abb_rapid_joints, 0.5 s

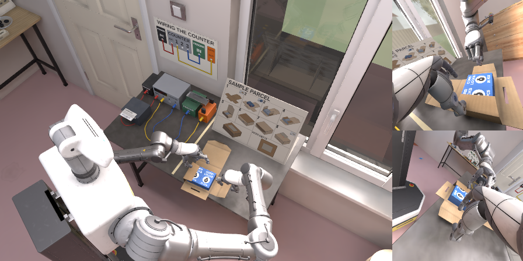R joints 45 37 -64 85 105 -61 -78, 528 -82 34, -7 16 -99, -41 90 17, 24, tips 15 23 122, 17 78 123, 7 47 80, -11 43 71. L joints -3 23 -33 117 25 -42 6, 494 82 66, 17 -37 -91, -79 50 -35, 47, tips 12 -8 130, 16 -94 134, 6 -47 80, -11 -44 71. Torso joints 809. Base. Camera 51 -558 1463, 33 47 -82, 79 -62 -4
T_ROB_R: MoveAbsJ [45.4,37.4,-63.9,85.4,105.2,-61.0,-78.2], vmax, fine, tool0;
T_ROB_R: g_MoveTo 23.5;
T_ROB_R: Set_thumb [15.2,23.1,122.1];
T_ROB_R: Set_index [16.8,78.4,123.4];
T_ROB_R: Set_middle [6.8,47.2,80.0];
T_ROB_R: Set_ring [-10.7,43.3,71.2];
T_ROB_L: MoveAbsJ [-3.0,23.0,-33.1,116.8,24.6,-42.0,6.1], vmax, fine, tool0;
T_ROB_L: g_MoveTo 46.5;
T_ROB_L: Set_thumb [12.0,-7.7,129.5];
T_ROB_L: Set_index [16.4,-93.5,134.3];
T_ROB_L: Set_middle [6.5,-47.3,79.9];
T_ROB_L: Set_ring [-10.7,-43.6,71.2];
Set_torso [808.8];
Set_base [0.0,0.0,0.0];

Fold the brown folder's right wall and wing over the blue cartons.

T_ROB_R: MoveAbsJ [44.2,35.3,-63.1,79.1,109.5,-62.1,-85.4], vmax, fine, tool0;
T_ROB_R: Set_thumb [15.1,23.0,121.9];
T_ROB_R: Set_index [16.9,79.0,123.5];
T_ROB_R: Set_middle [6.8,47.3,80.0];
T_ROB_R: Set_ring [-10.7,43.2,71.2];
T_ROB_L: MoveAbsJ [-3.5,22.9,-33.3,115.5,25.2,-39.8,5.1], vmax, fine, tool0;
T_ROB_L: g_MoveTo 56.3;
T_ROB_L: Set_thumb [10.0,2.2,129.9];
T_ROB_L: Set_index [16.6,-93.0,134.0];
T_ROB_L: Set_middle [6.5,-47.3,80.0];
T_ROB_L: Set_ring [-10.7,-43.6,71.1];
Set_torso [807.7];
Set_base [0.2,0.1,0.0];
